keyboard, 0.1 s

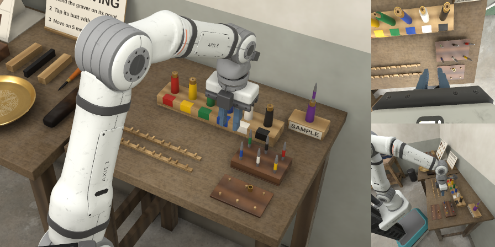R 97 901 980, -1 100 0, 87 1 -49, 23. Base. Camera 1039, 0 68 74, 100 1 0

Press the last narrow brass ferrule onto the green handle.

> d11 f1 s21
